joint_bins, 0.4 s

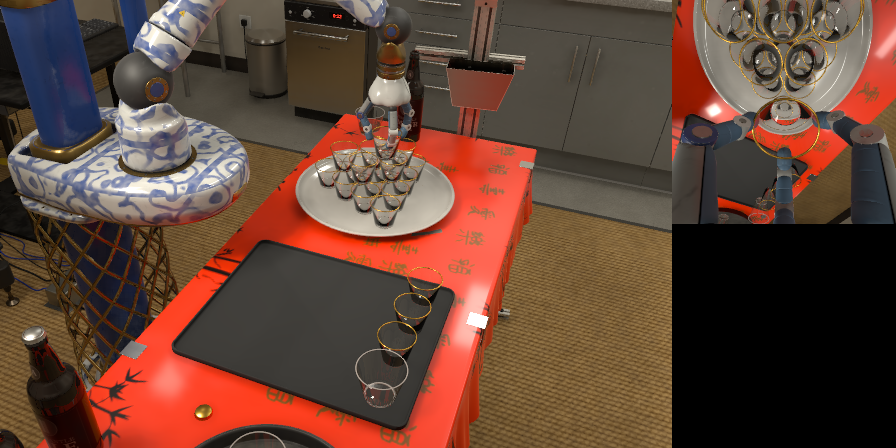R joints -63 42 -41 94 33 56 11, 471 285 222, 0 0 -100, 100 -1 0, 57, tips 0 -39 147, 37 23 146, -23 14 145. Torso joints 576. Base. Camera 822 -900 865, -30 75 -58, 93 38 1

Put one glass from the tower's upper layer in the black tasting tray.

125 100 116 112 105 166 140 76 128 128 128 128 128 128 128 128 128 128 128 128 128
